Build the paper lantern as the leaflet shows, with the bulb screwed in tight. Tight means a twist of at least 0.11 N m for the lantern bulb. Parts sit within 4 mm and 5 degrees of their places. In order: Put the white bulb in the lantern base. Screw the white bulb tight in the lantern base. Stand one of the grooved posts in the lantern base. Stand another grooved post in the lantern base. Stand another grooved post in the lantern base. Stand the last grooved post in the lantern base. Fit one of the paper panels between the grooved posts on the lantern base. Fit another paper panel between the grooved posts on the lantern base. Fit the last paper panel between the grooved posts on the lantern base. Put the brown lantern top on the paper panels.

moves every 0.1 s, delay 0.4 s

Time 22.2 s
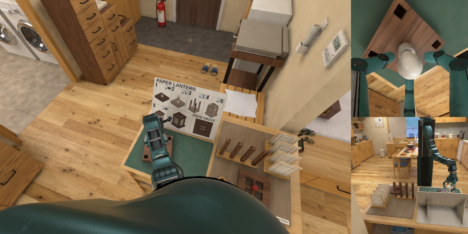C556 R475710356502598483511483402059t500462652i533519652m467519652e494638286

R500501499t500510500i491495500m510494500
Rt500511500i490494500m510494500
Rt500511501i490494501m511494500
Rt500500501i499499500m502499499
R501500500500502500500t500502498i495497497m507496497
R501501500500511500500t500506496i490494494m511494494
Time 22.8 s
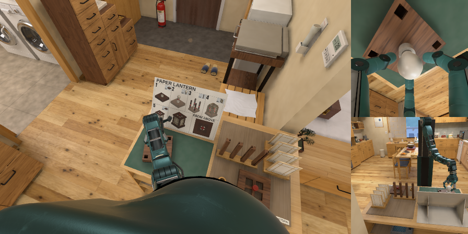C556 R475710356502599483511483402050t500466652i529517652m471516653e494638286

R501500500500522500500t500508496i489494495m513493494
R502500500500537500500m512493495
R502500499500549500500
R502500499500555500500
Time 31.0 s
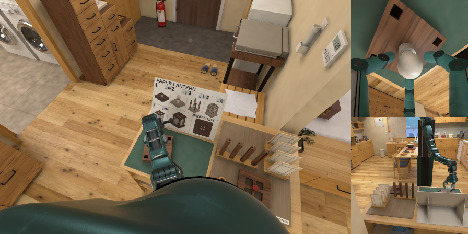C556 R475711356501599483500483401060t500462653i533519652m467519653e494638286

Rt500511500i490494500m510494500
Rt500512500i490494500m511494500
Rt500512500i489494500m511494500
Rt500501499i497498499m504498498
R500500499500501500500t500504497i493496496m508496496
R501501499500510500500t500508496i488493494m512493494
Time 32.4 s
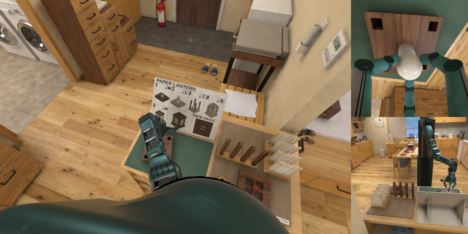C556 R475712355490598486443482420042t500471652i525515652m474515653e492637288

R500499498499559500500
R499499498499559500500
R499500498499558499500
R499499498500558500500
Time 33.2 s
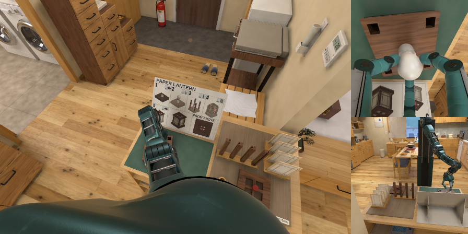C556 R475712354488598512429483568042t500471652i525515652m474515653e488628300

R498499500500559501500
R499500501500558501500
R499500501500558501500
R499500501500559500500
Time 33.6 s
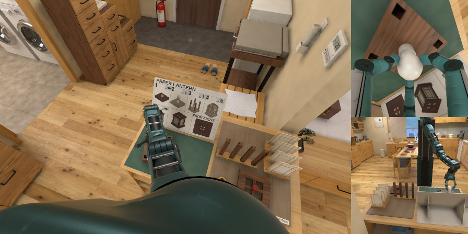C556 R475712354502598517505483598042t500472652i525515652m474515653e490626303

R500499501500559500500
R500499501500559500500
R500500501501559500500
R501501501501559500500
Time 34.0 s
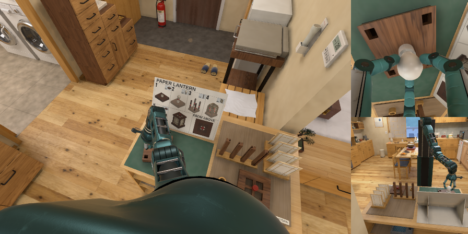C556 R474712355514598511577482561042t500472652i525515652m474515653e494630299

R501500501501556500500
R501500501501545500500
R500501500501533500500
R501501500501518500500
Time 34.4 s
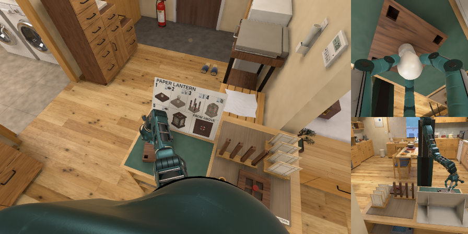C556 R475712355517598496597482482042t500472652i525515652m474515653e495635293

hold
R500501499500502499500
hold
hold
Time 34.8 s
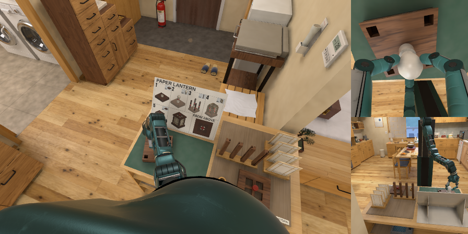C556 R475712356512599488570483431042t500472652i526515652m474515653e495638288

Rt500505498i491496497m509495497
Rt500502499i497498499m503498499
Rt500499500i501500500m499500500
Rt500499500m499501500
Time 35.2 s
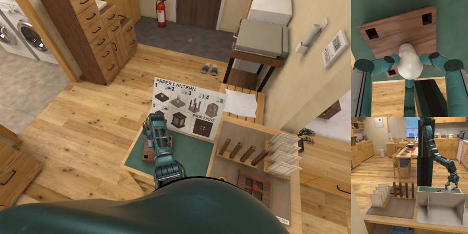C556 R475712356512599488569483430042t500472652i526515652m474515653e495638288

Rt500498500i501501500m498501500
R500500500t500498500i502501500m498501500
Rt500494500i504503500m495503500
Rt500493500i506503500m495503500
Ri504502500
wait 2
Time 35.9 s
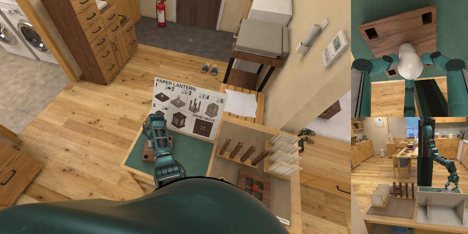C556 R475712355512598487568483429048t500469652i529516653m472516653e496638287

hold
R500490500
R501479500500500501500
R504467502502500505500
R511460505504499509500
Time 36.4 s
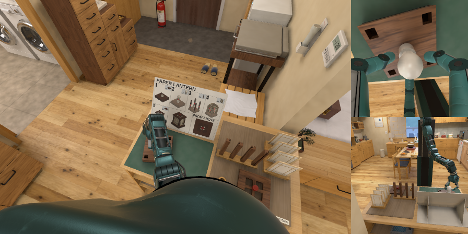C556 R475712355512598488568483429060t500462652i533519653m467519653e495638287

R528461505505497511500
R544467503505494510500
R555478499503492505500
R559487496501491500500
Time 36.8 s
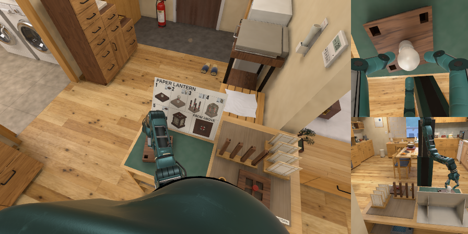C556 R475704356509599489569486429060t500462652i533519653m467519653e497639285

R559492493500491498500
R559491493500491498500
R560490494500492499500
R560489494501492500500
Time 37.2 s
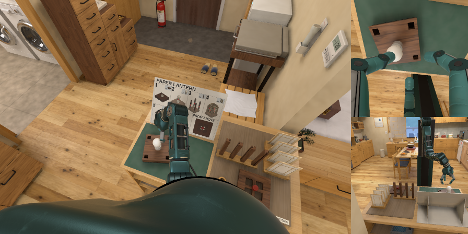C556 R491690357497600496575500434060t500462652i533519653m467519653e506641282

R560490493501492500500
R560490492500492500500
R560492491500492499500
R559494491501491498500
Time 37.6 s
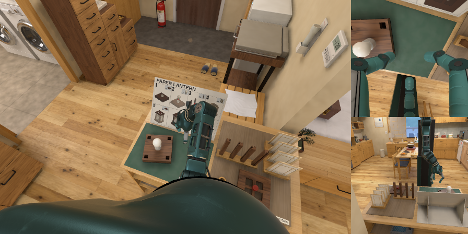C556 R516686355499600497583499444060t500462652i533519653m467519653e515640283

R556496490501490498500
R552498491501491499500
R535504495500494500500
R518509498500496500500
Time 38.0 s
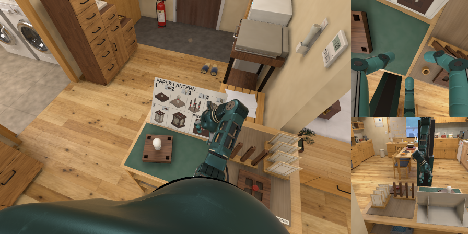C556 R542682352499600499589500454060t500462652i533519653m467519653e527636287

R506508499
R501503500
hold
hold
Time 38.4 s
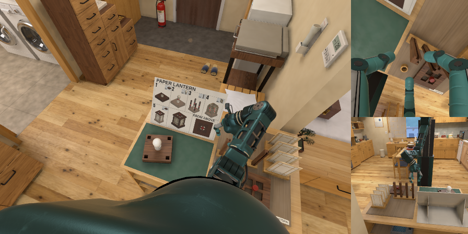C556 R562682348500600500594500465060t500462652i533519653m467519653e538629290

hold
R501510500t500502500i497498500m503498500
R501519500t500505500i495497500m505497500
R500523500
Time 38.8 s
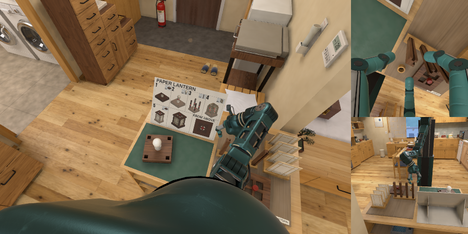C556 R564684348500600500594500467060t500462652i533519653m467519653e540629290

R500521500t500505500i495497500m505497500
R500513500t500502500i499499500m501499500
Rt500504499i495497498m505497498
Rt500502500i498499500m502499500
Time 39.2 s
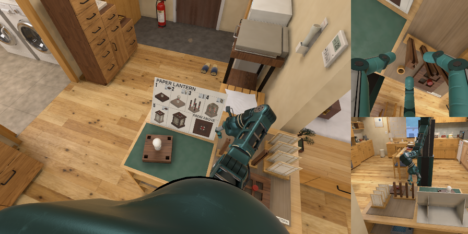C556 R564688348500600500594500467055t500464652i531518653m469518653e540629290

Rt500502500i497498499m503498499
Rt500504499i493496498m507496498
R500500500t500500501i500500501m499500500
Rt500501501i500500501m500500501
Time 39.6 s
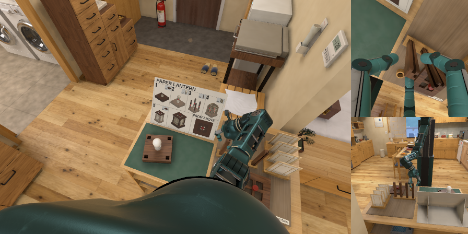C556 R564693348500600500594500467045t500469652i527515652m474515652e540628291

Rt500506501i497498502m503498502
R500499500t500512500i491495500m509495501
Rt500513500i489494500m510494500
Rt500504499i495497498m504497498
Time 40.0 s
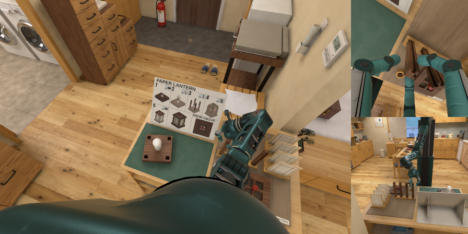C556 R564693348500600500594500467035t500472652i522513651m479512651e540628291

Rt500502498i494497497m505497497
hold
hold
hold
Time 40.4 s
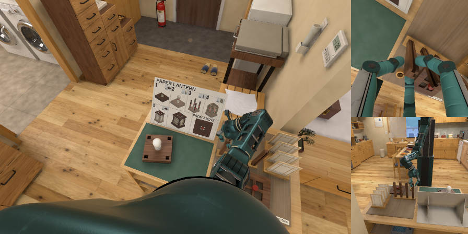C556 R564693348500600500594500467021t500483653i517510653m483510653e540628291

hold
R500499500
R499492500
R499485500
R500481499
R500482499
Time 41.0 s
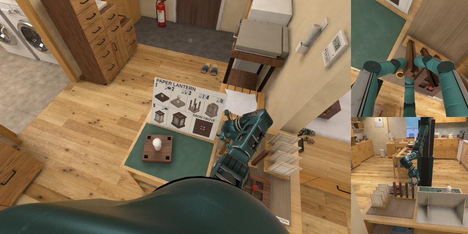C556 R564693348500600500594500467019t500485651i516509652m483510653e540628291

R500489500
R500496500
hold
hold
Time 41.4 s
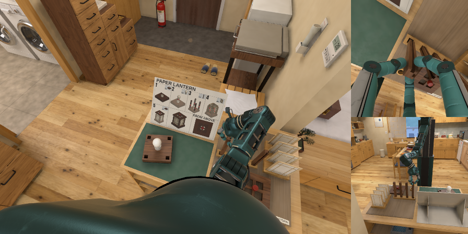C556 R564687348500600500594500467019t500485651i516509652m483510653e539629290

hold
R491496500500500501500
R479492499
R462491498500500501500
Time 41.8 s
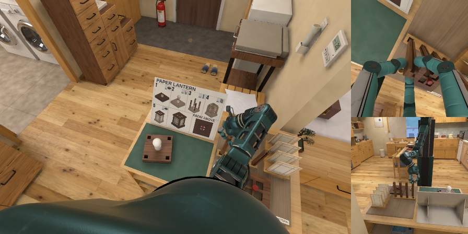C556 R564685348500600500594500467019t500485651i516509652m483510653e539629290

R448492497501500501500
R439494495501498501500
R436496494500496501500
R436497494500494501500
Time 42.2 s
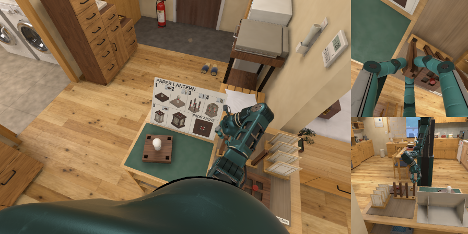C556 R558683348499600500594501467019t500485651i516509652m483510653e537631289

R436498494500493500500
R437498493499492500500
R437497493499492501500
R437496494499492502500
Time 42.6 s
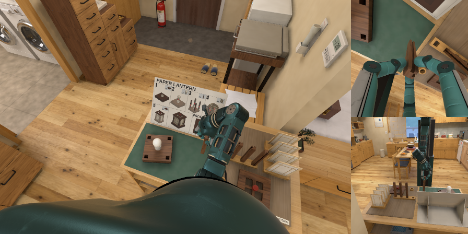C556 R533681346498600501596502471019t500485651i516509652m483510653e524639283

R437497494498492501500
R437498495498492501500
R437499496498493501500
R437500498500495500500
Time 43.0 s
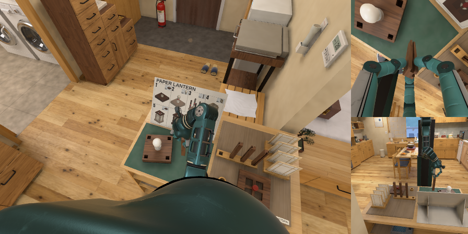C556 R506680343499600500598501482019t500485651i516509652m483510653e513643278

R439501500
R448504502502500500500
R461508503502501500500
R479512503
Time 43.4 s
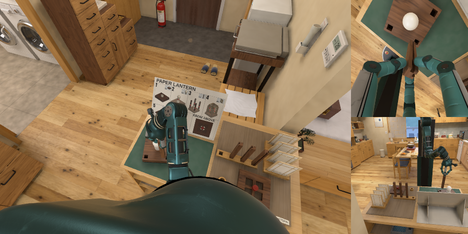C556 R479679340499600497600501492019t500485651i516509652m483510653e504643278

R494514501
R501510500
hold
R501500500501500500500
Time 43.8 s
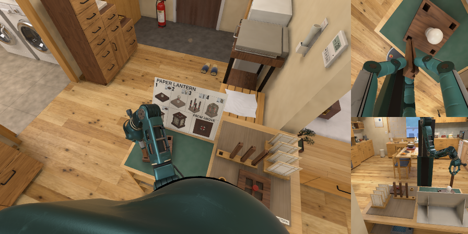C556 R459681341500600499600500493019t500485651i516509652m483510653e496642279

hold
hold
R499500501
hold
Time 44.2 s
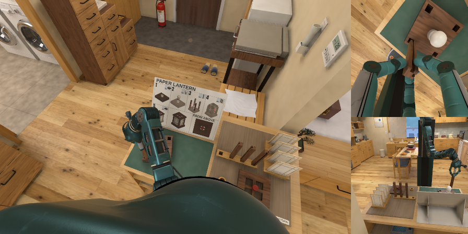C556 R458685341500600500600500493019t500485651i516509652m483510653e495642279

R499501501
R499501501
hold
R499501500
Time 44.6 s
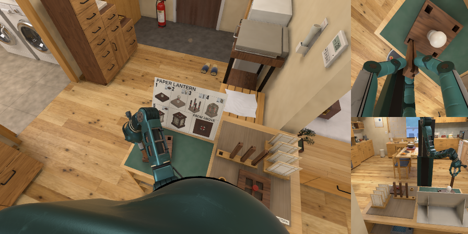C556 R458685341500600500600500493019t500485651i516509652m483510653e496642278

R499502500
R500504500
R500504500
R500505500
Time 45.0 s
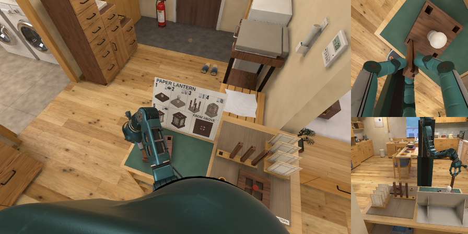C556 R458685341500600500600500493019t500485651i516509652m483510653e495642279

hold
hold
hold
R502503499500500501500
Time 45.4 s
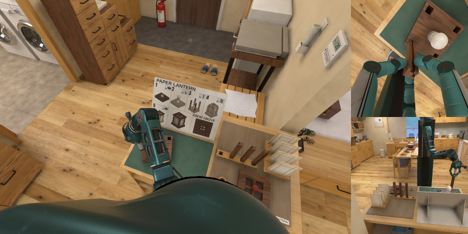C556 R458687342500600500600500493019t500485651i516509652m483510653e495642278

R504508499500500502500
R504512499500500502500
R503513499
R501508499
R500503500501500500500
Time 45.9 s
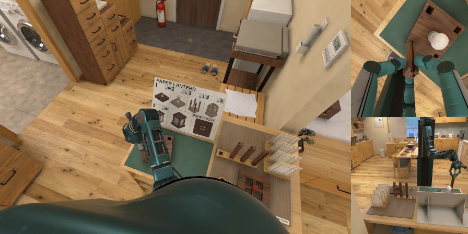C556 R458688341499600500600501493019t500485651i516509652m483510653e496642278

hold
hold
hold
Rt500497500i499499498m502499498
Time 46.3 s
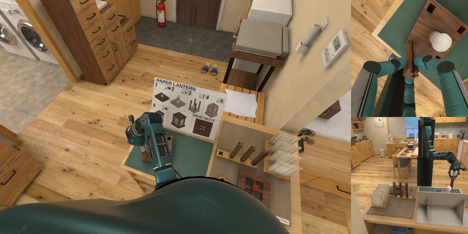C556 R459692341498600500600502493019t500485651i516509652m483510652e497643277

Rt500491501i505503499m496502499
Rt500487501i509505500m492505500
Rt500490501i509505501m492505501
hold
Ri502501500
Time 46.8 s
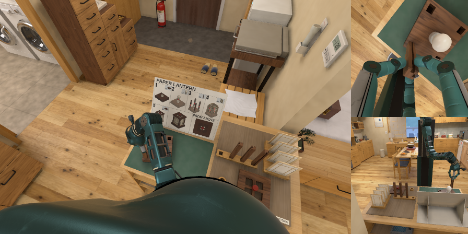C556 R459692341498600501600502493020t500484651i516509652m483510652e497643277

hold
hold
hold
hold
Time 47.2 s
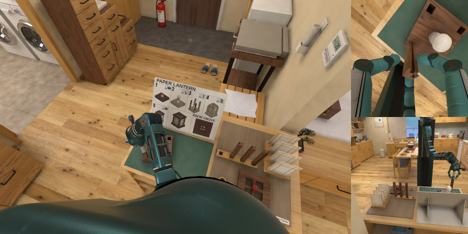C556 R459693341498600501600502493041t500471652i525514652m475514652e497643276

R500488500
R502477500
R512469501499501501500
R525468501498502502500
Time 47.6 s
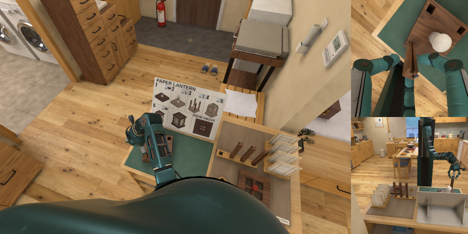C556 R459693341498600501600502493042t500471652i525514652m475515653e497643276

R543476503498504502500
R558487505498506501500
R566495505498507499500
R567498504499507498500
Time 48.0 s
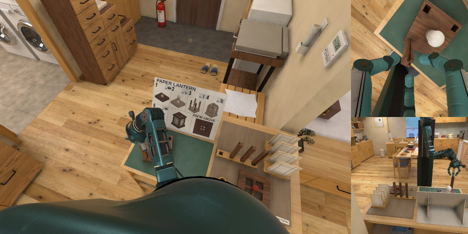C556 R462683341497600500600504492042t500471652i525514652m475515653e497643278

R566501504500507497500
R566502504500508497500
R566502503500508497500
R566502502500508498500
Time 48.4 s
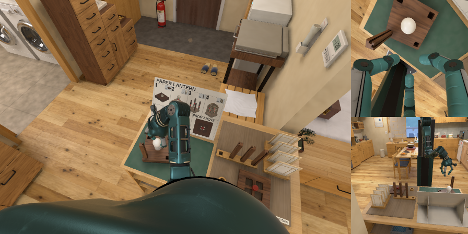C556 R486677343495600499599504483042t500471652i525514652m475515653e505643279

R566501503500508498500
R566500503501508498500
R566500502501508498500
R566500501501507498500
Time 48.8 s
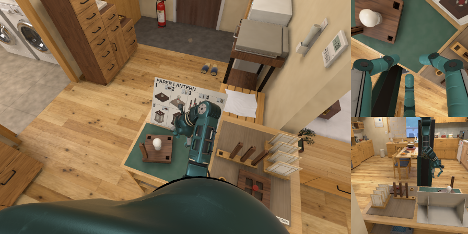C556 R514678345498600499596502472042t500471652i525514652m475515653e514642280

R566502500
R565505498
R563509496500497499500
R558513494500494499500
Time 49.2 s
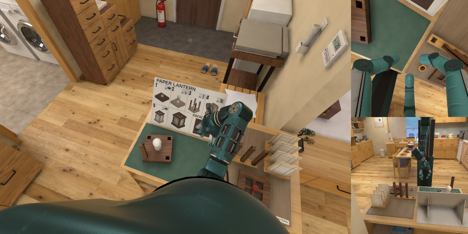C556 R542678346499600501592501461042t500471652i525514652m475515653e525638283

R540519494499494500500
R521524496499496500500
R507525498
R501522500
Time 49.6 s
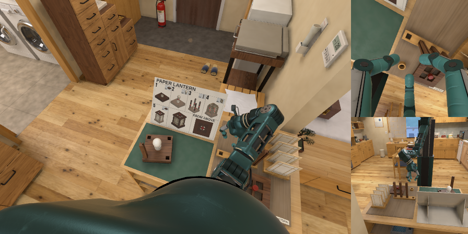C556 R569681345500600501593500462042t500471652i525514652m475515653e540630288

R499514500
hold
hold
hold
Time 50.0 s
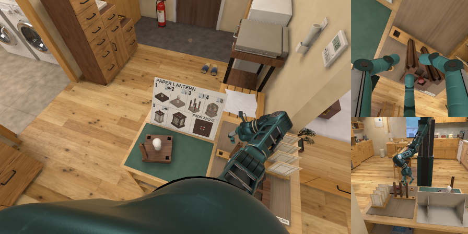C556 R578691343499600500594501467042t500471652i525515652m475515653e549622291

Rt500505500i496498500m505497500
R500499500t500511500i491495500m510494500
Rt500511500i491495500m511494500
Rt500511500i490494500m510494500
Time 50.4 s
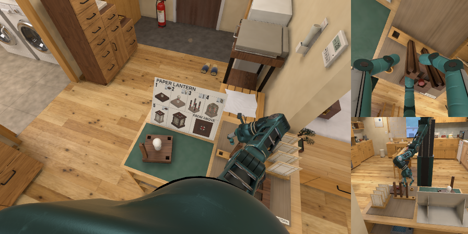C556 R578693343500600500594500467042t500471652i525515652m475515653e549622291

Rt500502499i497498499m504498498
Rt500501498i496498497m505497496
hold
hold
